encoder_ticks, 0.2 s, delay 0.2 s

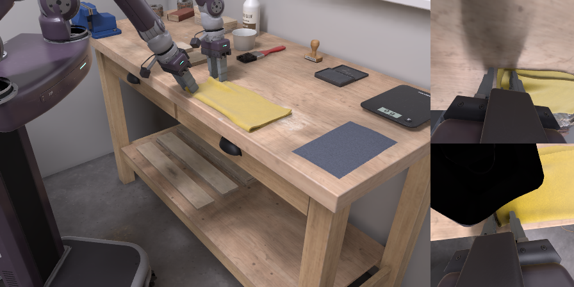R joints -57 45 27 73 -50 13 54, 390 256 179, 38 27 -89, 75 -66 12, 32. L joints 25 41 23 87 14 27 10, 466 351 175, 9 -8 -99, 73 -67 12, 37. Torso joints 752. Camera 655 -856 703, -14 83 -54, 99 15 -2
1394,2563,2360,2877,1475,2199,2667,32,2332,2510,2308,3037,2209,2359,2165,37,752

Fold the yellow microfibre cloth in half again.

1399,2566,2358,2878,1477,2196,2660,12,2327,2514,2307,3034,2212,2358,2173,12,752
